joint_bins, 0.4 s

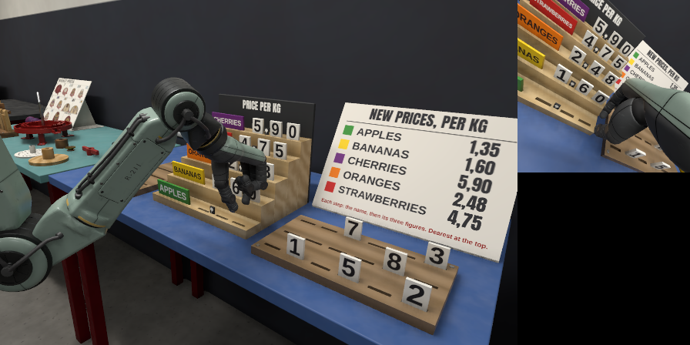R joints 20 7 131 21 -98 -20, 544 -74 89, 12 2 -99, 98 17 12, 6, tips 20 39 149, 21 75 150, 8 52 90, -13 49 79. Torso joints 558. Base. Camera 189 -633 369, 56 77 -31, 81 -58 2

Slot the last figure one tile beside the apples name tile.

171 148 92 160 133 93 13 128 128 128 128 128 128 128 128 128 128 128 128 128 128 128 128
